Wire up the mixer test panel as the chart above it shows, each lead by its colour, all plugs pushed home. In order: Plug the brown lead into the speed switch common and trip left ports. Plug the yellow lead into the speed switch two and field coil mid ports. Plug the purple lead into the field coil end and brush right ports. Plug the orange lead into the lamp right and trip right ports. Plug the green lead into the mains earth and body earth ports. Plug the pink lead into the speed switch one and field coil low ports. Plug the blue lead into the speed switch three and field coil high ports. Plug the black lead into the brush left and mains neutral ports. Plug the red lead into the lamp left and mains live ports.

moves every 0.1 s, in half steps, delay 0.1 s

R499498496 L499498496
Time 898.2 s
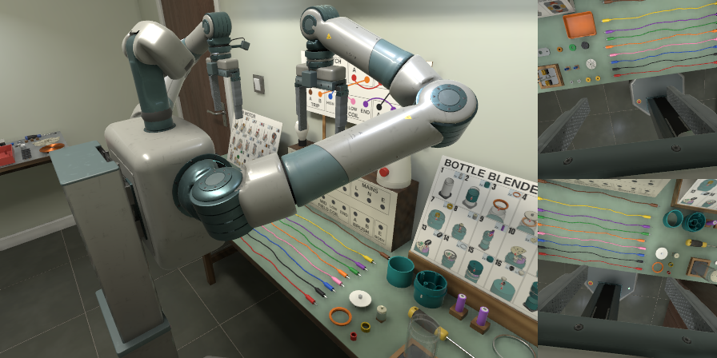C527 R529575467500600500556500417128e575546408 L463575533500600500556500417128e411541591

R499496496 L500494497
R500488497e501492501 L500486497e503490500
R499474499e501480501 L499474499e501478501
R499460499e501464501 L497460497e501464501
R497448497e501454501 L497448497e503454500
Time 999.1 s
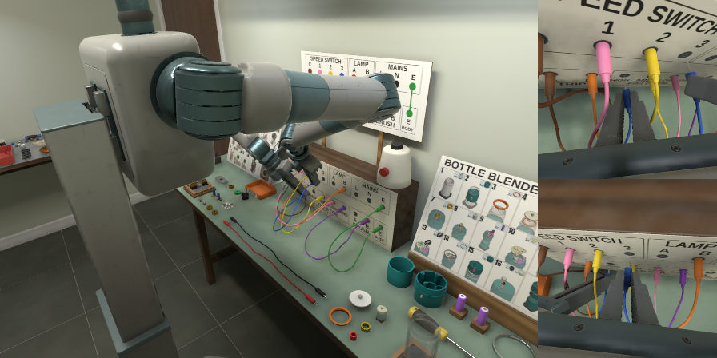C527 R535649541531585543555521419011e558549452 L528669553563577496550455426012e425565588

R511496506 L511498503
R511496506 L510498505
R511496506 L510498505
R510498505 L511498506
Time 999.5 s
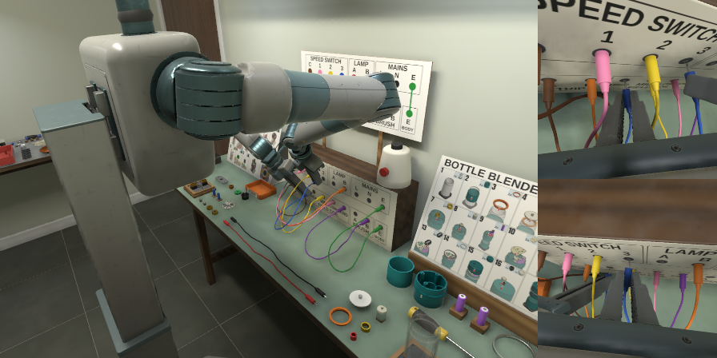C527 R537648542531585543555521419011e558548453 L530669554563577496550455426012e426565588

R513498505 L511498506
R515498505 L511498506
R515498505 L513498507
R517500506 L517498509
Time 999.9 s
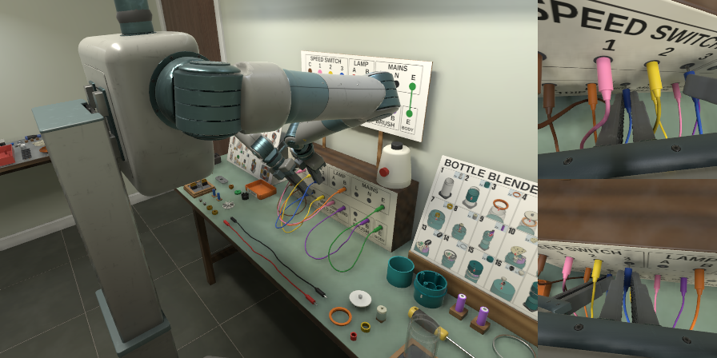C527 R538648544531585543555521419011e558548453 L531669555563577495550454427012e428565587

R517500506 L517498509
R521500508 L518498510
R522500509 L519498512
R524500511 L522498512
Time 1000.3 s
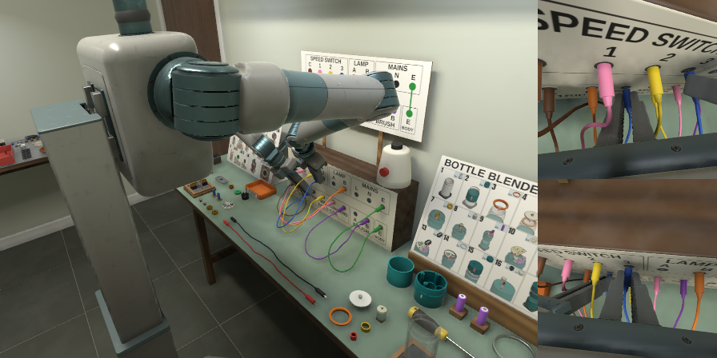C527 R540648545530585543555521419011e557548453 L532668555563577495550454427012e429564587

L518498510
hold
R515500505 L511498506
R511498500 L508498503
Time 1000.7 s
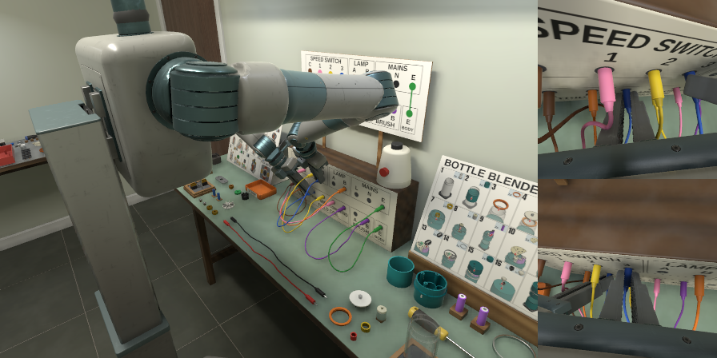C527 R540648545530586542555521419011e557548453 L533669556563577495550454427012e430564587

R507498499 L503498500
R503498494 L500498497
R500498494 L499498496
hold
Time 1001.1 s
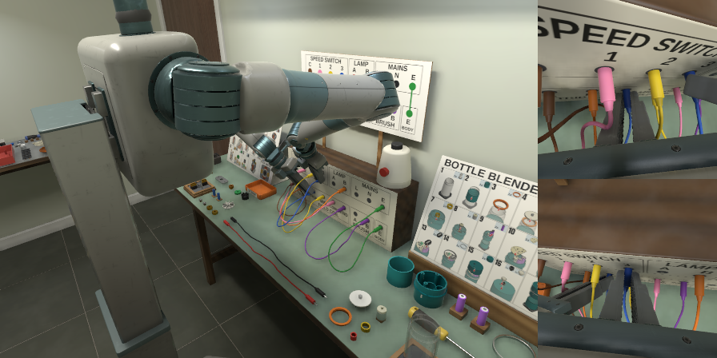C527 R540648545530585543555521419011e558548453 L533669556563577495550454426012e429564587

hold
R503500494 L499496496
L499496496500500500500
hold
hold
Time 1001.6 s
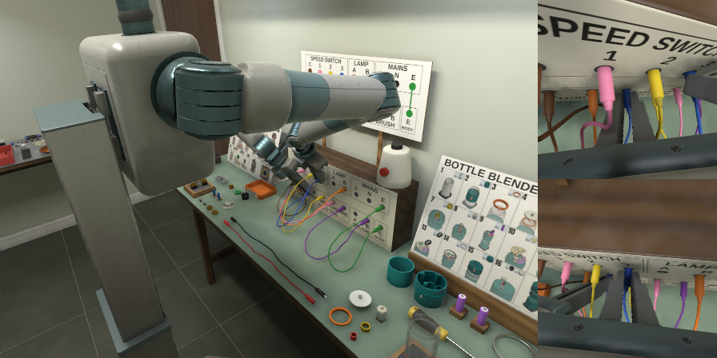C527 R540648545531585543555521420011e558548453 L533669556564577496550454426012e429565587

R502500493500502500515 L499496496500500500515
hold
hold
hold
hold
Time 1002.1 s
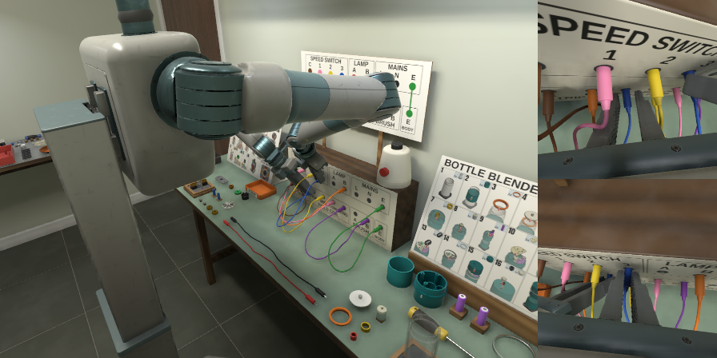C527 R540648545531585543555521419019e558548452 L533668556564577496550454427026e428565587

R500498497
R499498499
R496492496 L494494500
R492482488 L489488500
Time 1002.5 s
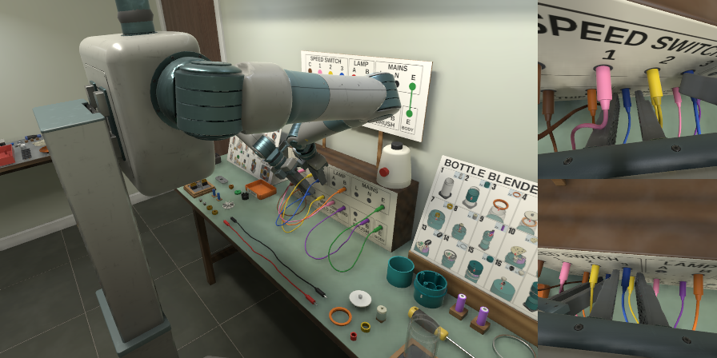C527 R541649545531585543555521419026e558548453 L533668556564577496550454427026e428565587

R488470470500502500500 L477472499501496501500
R482462449500508500500 L463456499501492504500
R480466420497520500500 L449436501501482507500
R479480396494532500500 L439424500502470511500e463462519
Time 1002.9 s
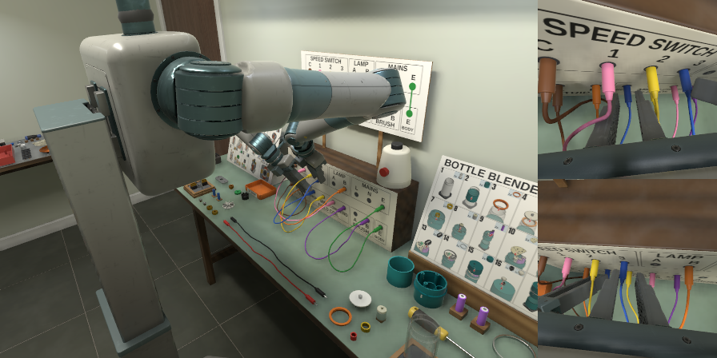C527 R538644539532585542553521418026e560546451 L528664556563578498553455428026e425563589

R481498381493540501500 L431422499504462513500e468464516
R485512374493544501500 L424426501502458514500
R490520372493546501500 L417438499502456514500
R491522374493546501500 L410450497504456516500
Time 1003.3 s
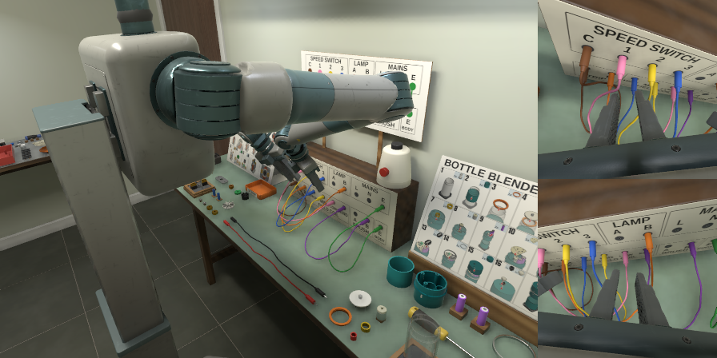C527 R535644520540586531532518407026e563547446 L516651557556582512571461441027e418556592

R490524375493546501500 L401470494504456516500e484500501
R490524375492546500500 L397488493504456516500e490510498
R488524374492546500500 L396508491504454516500e497522494
R488524374492546500500 L396520488504454516500e500532492
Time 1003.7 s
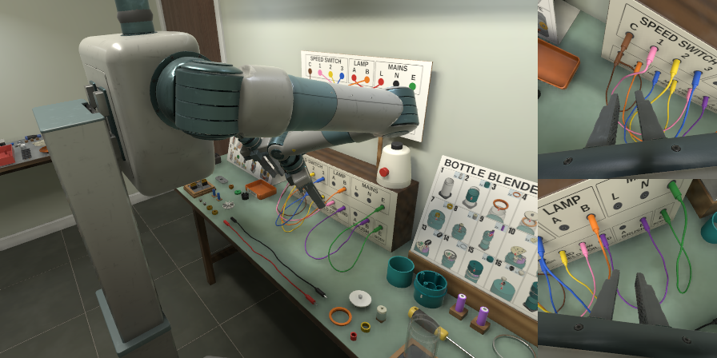C527 R534648498545588516506515401026e564554440 L499646556543586527587468462027e413556592

R490524375493546501500 L396528488504454516500
R490524375493546501500 L397530487504456516500
R490522375493546501500 L397530487504456516500
R490522375493544501500 L400530487504456516500e503538486
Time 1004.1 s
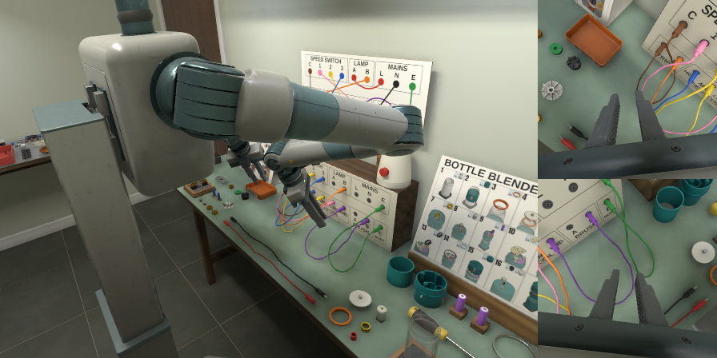C527 R532652477547588499478511403026e565562433 L481650555527589538596477486027e412562591

R488524374493544501500 L399532486504456516500
R490524375492544500500 L400532487504456516500
R490528378492546500500e510518449 L401540489504456516500
R489534381493546501500e510510452 L408550490504454516500
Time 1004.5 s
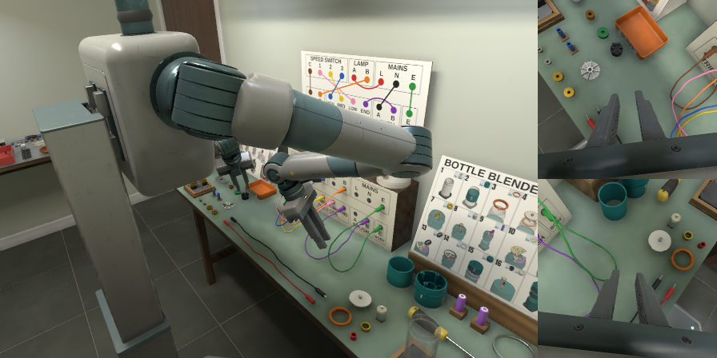C527 R530656456544588484453507412026e566570421 L464656553508590544598486512027e411569588

R491550391493546501500 L421566492504456516500
R490572405491544503500 L437578491504456516500e512550475
R495588431493544501500 L458582493504456516500e519554471
R497592459493544501500 L476580495502458514500e515560464
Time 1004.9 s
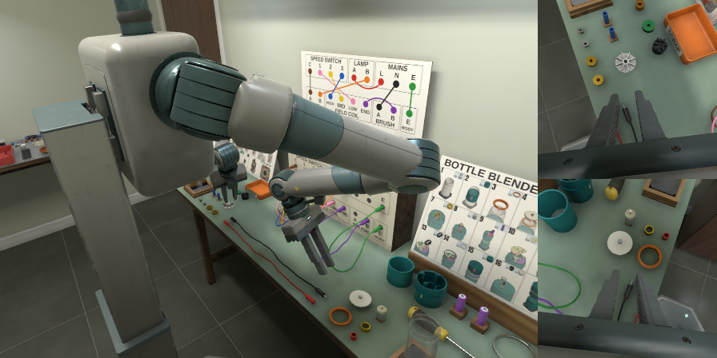C527 R529666438536588468431503428026e567575412 L451668552487589545592494538027e410577584

R498576480496536501500 L490566495502466511500e505560462
R499554493497524500500 L494548497501476507500e499546470
R499530499500512500500 L496526498501486504500e499528482
hold
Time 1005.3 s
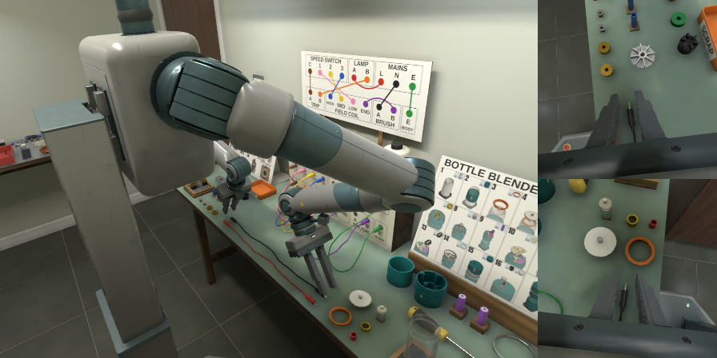C527 R529679434529586459418500443026e563583408 L449679551472587542583500555027e412587578

hold
hold
R500498497500500500500
hold
L500498500
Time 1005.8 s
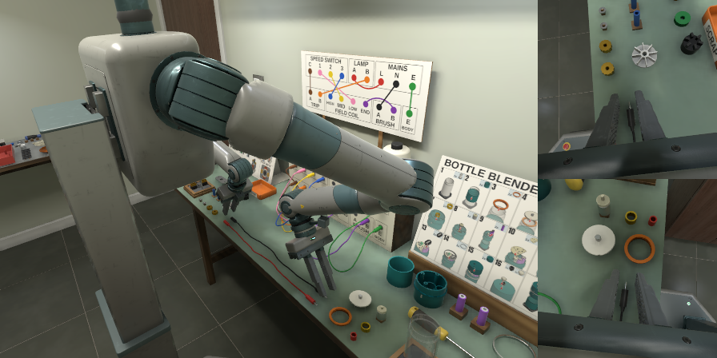C527 R529680434528587459417500444026e563584408 L449680551471586542582500557027e412589577

L501498501
R499500499
hold
hold
hold
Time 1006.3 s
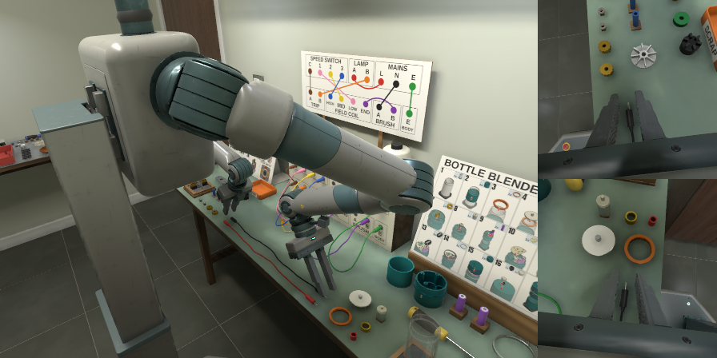C527 R529680434528587459417500444026e563584408 L449680552471586542582500557027e412589577

R496506501 L500504494
R494514505 L502512490
R490524512 L506524483
R485528517 L511528479
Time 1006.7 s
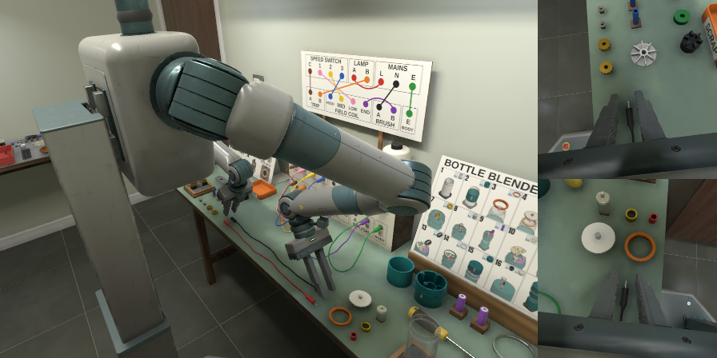C527 R528682435528587458417500444026e562585408 L449681551471586542582500557027e412589577

R481526523 L516526474
R479518528 L519518468
R482510525 L516510474e513524479
R485504517 L511504479
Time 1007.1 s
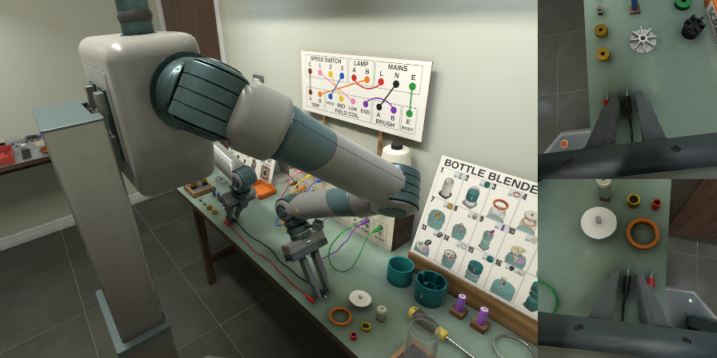C527 R525686439528586458417500444026e559588412 L452686546471586542582500557027e415594573

L503502489
R496500501 L502500493
hold
hold
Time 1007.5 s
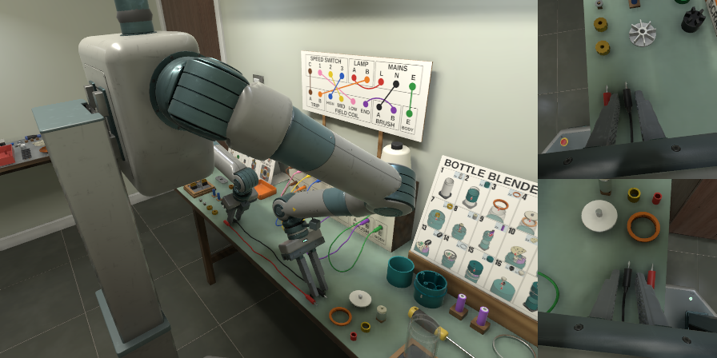C527 R524686441528586458417500444026e557589415 L453686545471586542582500557027e416596571

hold
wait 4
R500498500500500500473 L499498499500500500473
hold
hold
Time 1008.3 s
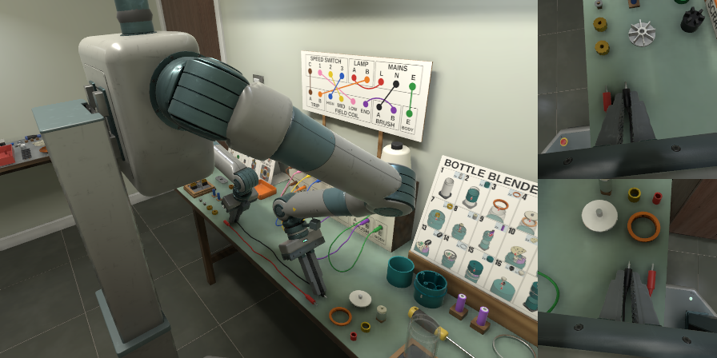C527 R524686441528587458417500444012e557589415 L453686545471586542583500556012e416596571

hold
R497494500 L500492497
R497488500 L502480496
R496472501501496499500 L506458492499504499500
R496452504503490500500 L510434488500512497500
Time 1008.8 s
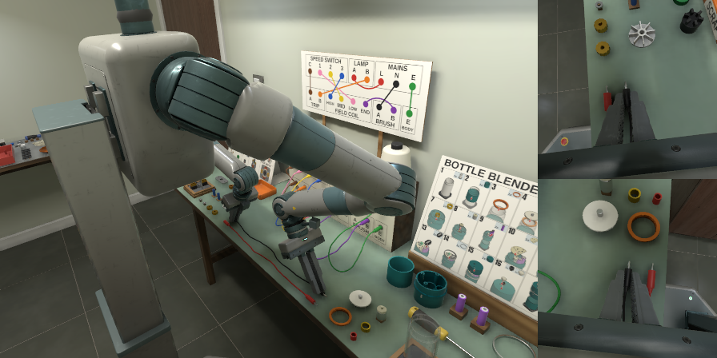C527 R524685441528587459417500444011e558589415 L453685545472586541583500556012e416596571

R496432507504478499500 L525412480499524496500
R495416510506468500500 L543400470499534493500
R504412513506460497500 L568404461500542492500e556476510
R522414520507456499500 L591420453499546490500e579480500
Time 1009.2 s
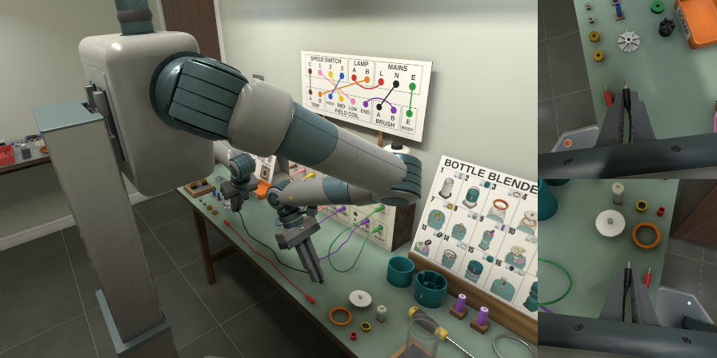C527 R523674443534588466426502433011e561584416 L459670541481588544590498543012e417592574

R543426528506456497500 L608438448499548490500e592484490
R563442534507456499500 L616452445499548490500e594486483
R572454536507456499500 L621462444499548490500e591486480
R578460536509456497500 L621466444499548490500e588480480
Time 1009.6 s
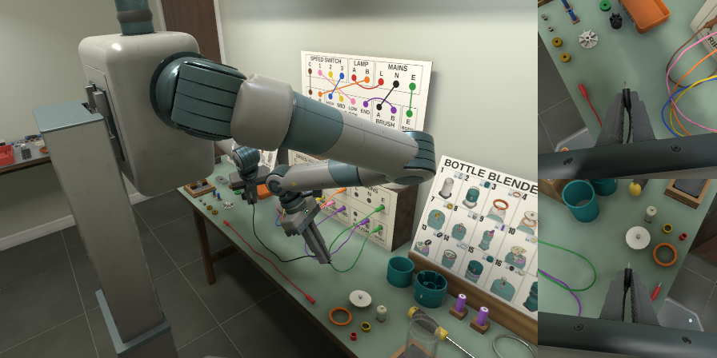C527 R531662448542589480447506416011e567572418 L477660532500589546598492516012e431589573

R578460536509456497500 L619466446498548489500e584474481
R578460536509456497500 L619466446498548489500e578470484
R578460536509456497500 L619466446498548489500e574466485
R577460538510456499500 L621466444498548489500e571464485
